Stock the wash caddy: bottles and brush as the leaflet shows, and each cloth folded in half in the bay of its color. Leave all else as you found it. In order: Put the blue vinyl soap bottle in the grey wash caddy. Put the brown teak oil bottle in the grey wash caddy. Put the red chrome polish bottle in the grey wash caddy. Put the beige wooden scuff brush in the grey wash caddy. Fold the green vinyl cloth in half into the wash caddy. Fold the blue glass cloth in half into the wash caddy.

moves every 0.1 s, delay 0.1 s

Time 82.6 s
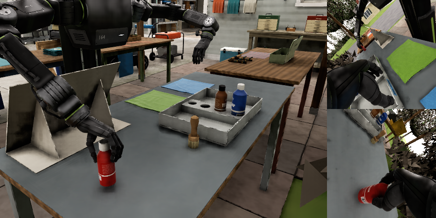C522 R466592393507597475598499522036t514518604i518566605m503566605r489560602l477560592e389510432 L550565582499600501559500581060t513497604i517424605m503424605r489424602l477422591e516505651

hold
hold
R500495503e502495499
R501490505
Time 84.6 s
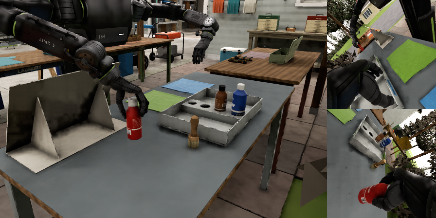C522 R482574425511597477591499542036t513518604i517565605m503566605r489560602l477560592e390501431 L550565582499600501559500581060t513497604i517424605m503424605r489424602l477422591e516504651

R525495541500491500500e529492496
R524496540500491499500e530492497
R524497542500491499500
R525497543500491499500
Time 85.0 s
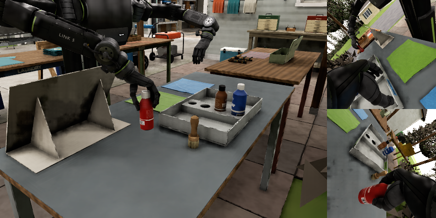C522 R491572438514597478586499551036t513518604i517565605m503566605r489560602l477560592e398499430 L550565582499600501559500581060t513497604i517424605m503424605r489424602l477422591e516505651

R525496543500491500500
R525495542500491500500
R524497540500491500500
R522499540501492500500e536498504
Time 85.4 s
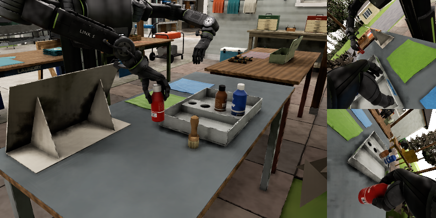C522 R500571453516596479579500561036t513518604i517565605m503566605r489560602l477560592e412497430 L550565582499600501559500581060t513497604i517424605m503424605r489424602l477422591e516505651

R521500539501492499500e535498505
R522500539501492499500
R523500539500491499500
R524500540500490500500
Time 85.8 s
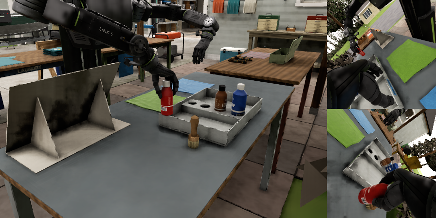C522 R507572465518597481574499567035t513518604i517565605m503566605r489560602l477560592e421497432 L550565582499600501559500581060t513497604i517424605m503424605r489424602l477422591e516505651

R523500540500490500500
R522500541500490500500
R521499540500490499500e537500515
R520500540500490499500
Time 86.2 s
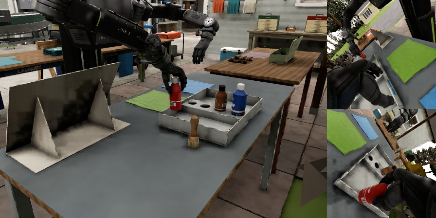C522 R516572480520597483565500576035t513518604i517565605m503566605r489560602l477560592e436498436 L550565582499600501559500581060t513497604i517424605m503424605r489424602l477422591e516505651

R521500539500491499500
R522500539500491499500
R523500538501492499500
R523500537501492500500
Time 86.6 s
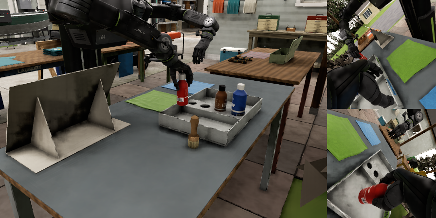C522 R522572491521597485558500581035t513518604i517565605m503566605r489560602l477560592e445498441 L550565582499600501559500581060t513497604i517424605m503424605r489424602l477422591e516505651

R523502536500493500500e532509523
R523503535500493499500e532509525
R524503534500495499500e530508525
R524504533500496499500e527510526
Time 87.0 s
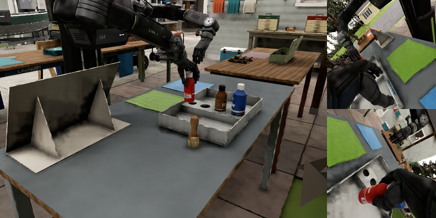C522 R531573503522597487551500586035t513518604i517565605m503566605r489560602l477560592e455501448 L550565582499600501559500581060t513497604i517424605m503424605r489424602l477422591e516505651

R526505530t502541480i500473492m502483495r500497500e527512528
R528508528500498499500e526516530
R532510525e526520533
R534513521e523524534
